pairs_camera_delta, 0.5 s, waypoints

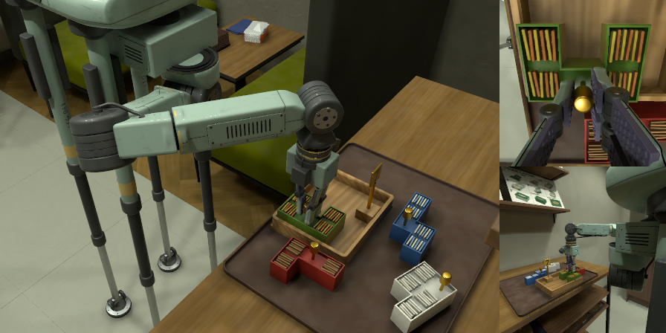R 116 86 990, 0 76 65, 79 40 -47, 15. Base. Camera 1653, 0 -76 -65

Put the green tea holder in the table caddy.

position x=+0 y=+1 z=+1 rotation rx=+0.2 ry=-0.1 rz=+0.2 grip=+20 | base forward=+0 left=+0 turn_left=+0.0
